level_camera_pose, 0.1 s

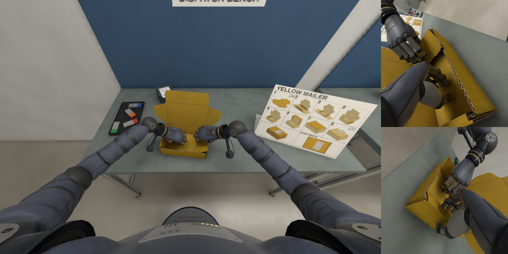R 74 586 372, -4 94 33, -99 -8 10, 42, tips 15 20 124, 21 77 125, 4 78 125, -13 75 122, -28 77 109. L -72 627 384, 5 96 26, -99 2 13, 22, tips 15 -28 124, 21 -66 126, 4 -65 125, -13 -66 122, -27 -68 109. Base. Head 0 52. Camera 646, 0 78 62, 100 0 0
R519647343496594533401492510042t500500500i500500500m500500500r500500500l500500500 L482657346505596526401502513022t500500500i500500500m500500500r500500500l500500500 B500500500 E500500

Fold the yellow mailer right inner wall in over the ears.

R519649344502591542401497512035t500503500i500496500m500497500r500497500l500498500 L482659346503597525401500513029i501487502r500499500
